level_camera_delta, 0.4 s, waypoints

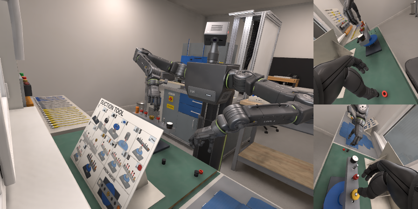R 13 248 818, 1 100 0, 15 0 -99, 26, tips 12 20 105, 20 58 105, 5 59 106, -8 34 55, -18 33 49. L 213 340 606, 4 99 14, 90 2 -44, 50, tips 13 -5 105, 19 -68 105, 5 -69 105, -8 -34 55, -18 -33 50. Base. Camera 1273, 2 27 96, 100 -8 0

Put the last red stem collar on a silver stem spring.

R431474569501502501499t500500500i500499500r500500500l500500500 L516551492486527507478t500489500i500509500m500510500l500500500 B500500500
